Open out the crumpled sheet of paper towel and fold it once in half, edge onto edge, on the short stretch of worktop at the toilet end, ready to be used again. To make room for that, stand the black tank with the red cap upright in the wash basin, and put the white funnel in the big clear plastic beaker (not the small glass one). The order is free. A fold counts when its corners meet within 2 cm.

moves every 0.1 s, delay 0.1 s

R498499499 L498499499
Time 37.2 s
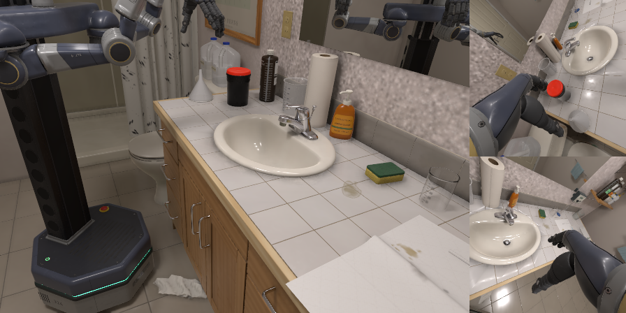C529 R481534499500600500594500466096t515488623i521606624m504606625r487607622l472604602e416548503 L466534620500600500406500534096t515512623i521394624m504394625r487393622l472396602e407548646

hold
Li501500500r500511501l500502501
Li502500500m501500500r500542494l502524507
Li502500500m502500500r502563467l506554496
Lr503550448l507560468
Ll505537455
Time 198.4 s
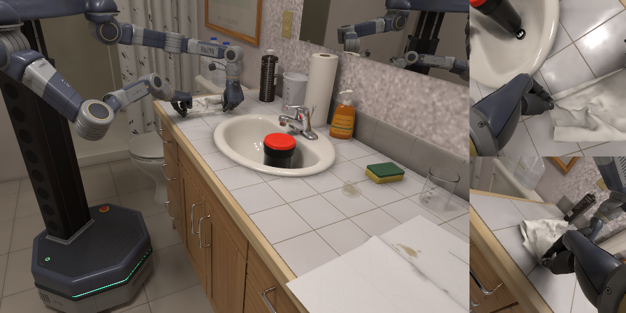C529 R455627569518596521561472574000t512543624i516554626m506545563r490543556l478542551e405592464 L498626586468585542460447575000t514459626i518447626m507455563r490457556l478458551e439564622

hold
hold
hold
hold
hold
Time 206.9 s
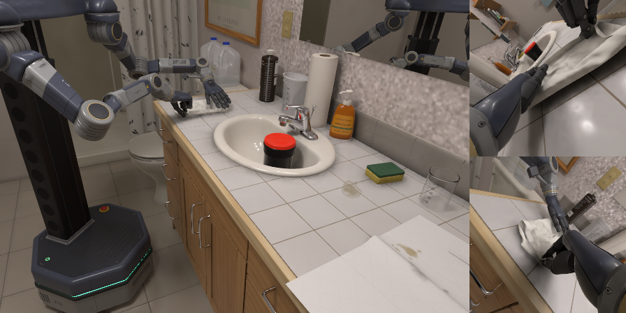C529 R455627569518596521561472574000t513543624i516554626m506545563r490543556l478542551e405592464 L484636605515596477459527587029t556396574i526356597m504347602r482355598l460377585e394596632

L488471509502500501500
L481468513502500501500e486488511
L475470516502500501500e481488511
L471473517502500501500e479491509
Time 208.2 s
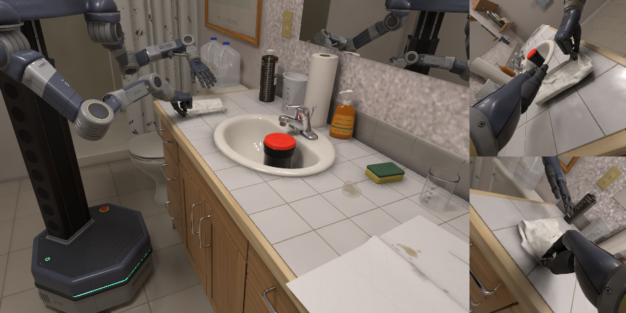C529 R455627569518596521561472574000t513543624i516554626m506545563r490543556l478542551e405592464 L467615617513598482459521589029t556396574i526356597m504347602r482355598l460377585e381591637

L497531494493499497500e499532471
L497536494492498496500e500533466
L497534494493498496500e502529466
L496529495495499497500e504521471
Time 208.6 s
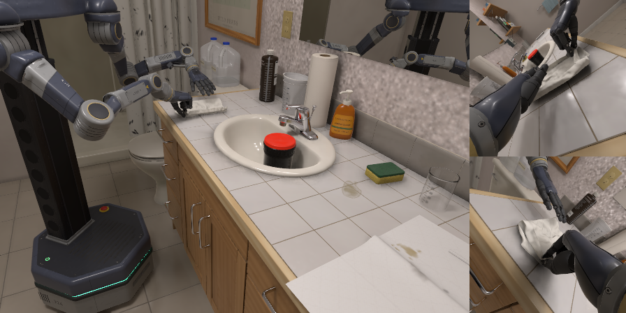C529 R455627569518596521561472574000t513543624i516554626m506545563r490543556l478542551e405592464 L467627614518595474458532585029t556396574i526356597m504347602r482355598l460377585e381604625

L496524498497500499500e505514479
L497519501499500500500e506509485
R499499500 L498516502e505507488
R499497500 L497513501e504505491
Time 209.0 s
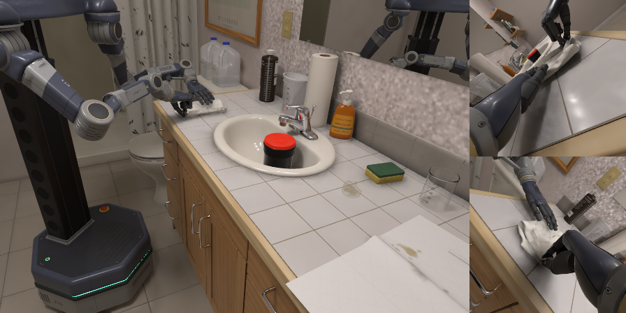C529 R455627569518596521561472574000t513543624i516554626m506545563r490543556l478542551e405592464 L466639613520593468458537583029t556396574i526356597m504347602r482355598l460377585e383611615

L498507500e503503495
hold
L499499500
hold
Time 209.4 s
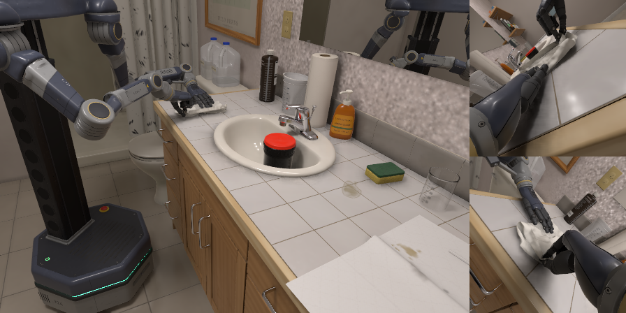C529 R455626569518596521561472574000t513543624i516554626m506545563r490543556l478542551e405591464 L465643614520593469458537583030t556396574i526356597m504346602r482355598l460377585e384613612

hold
hold
Rt503504498i502492497m500500502r500499502l500499501
Rt503492500i500504499m500497504r500499503l500499503
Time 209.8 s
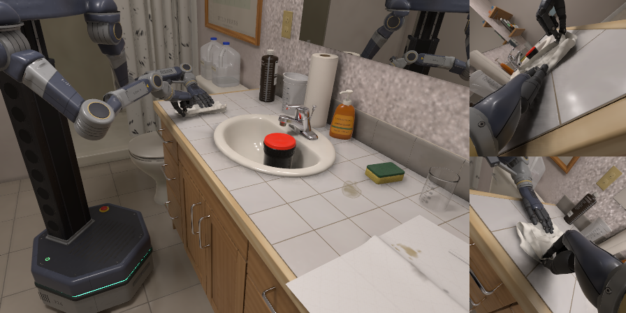C529 R455626569518596521561472574000t513543624i516554626m506545563r490543556l478542551e405591464 L465643614520593469458537583030t556396574i526356597m504346602r482355598l460377585e384612612

Rt502485500i499512499m500499509r500498508l501497506
Rt502484501i498514500m500499508r500499505l501498507
Rm500501505
Rt500493501m500500502r500500502
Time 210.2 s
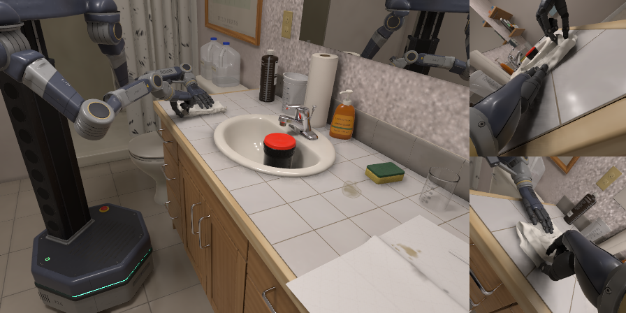C529 R455626569518596521561472574009t515530624i515565625m506543572r490541563l479539558e405591464 L465643614520593469458537583030t556396574i526356597m504346602r482355598l460377585e384612612

Rt500494501i500501500m500501502
R498501498r500500502
R494501494t500494501r500500502
R490501490
R487500487t499494501r500499501
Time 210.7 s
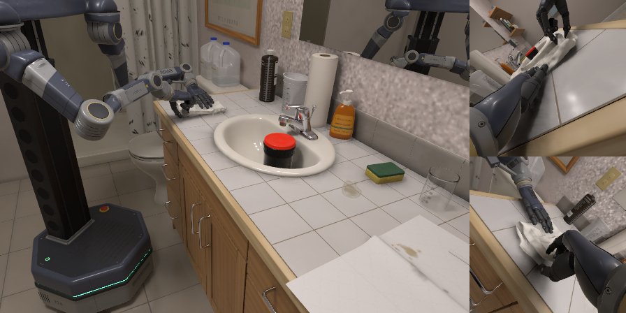C529 R454626568518596521561472574013t516528624i515568626m506544575r490541565l479539559e405592463 L465643614520593469458537583030t556396574i526356597m504346602r482355598l460377585e384612612

R486498485
R486490485
R485479486e499495487
R478472490498502501500t500502500e504492493
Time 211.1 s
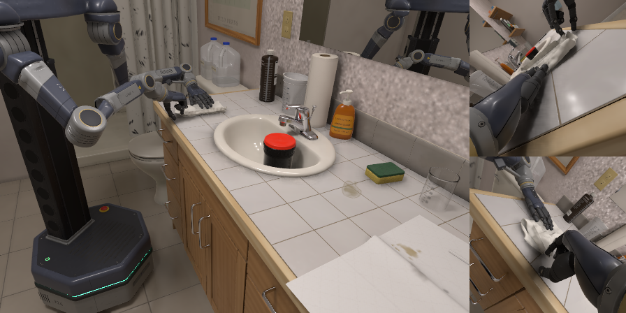C529 R449624562518596521561472574018t515523625i515568626m506544575r490540566l479539559e401594457 L465643614520593469458537583030t556396574i526356597m504346602r482355598l460377585e384612612

R471470495497505503500t500504500e507493502
R466472500496507504500
R466476503496508504500
R472483504496506504500
